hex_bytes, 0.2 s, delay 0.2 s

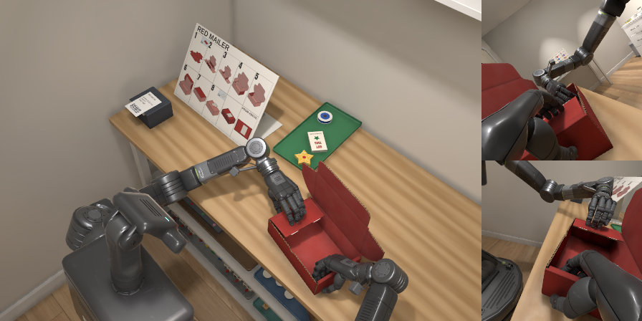R 219 1221 530, -41 90 -15, -53 -10 84, 22, tips 16 27 124, 21 64 125, 4 65 125, -12 65 122, -28 67 110. L 128 1172 723, 27 84 -47, -41 55 73, 64, tips 15 -8 124, 21 -87 125, 4 -87 125, -13 -87 122, -27 -89 109. Base. Camera 2045, -1 78 63, 100 1 0

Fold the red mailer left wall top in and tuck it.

7FC8057FD7F3804803EDD8008008008008008008008008008008008008008008007FB80D80980080080055380080080080080080080C80A802800800800800800800800800800
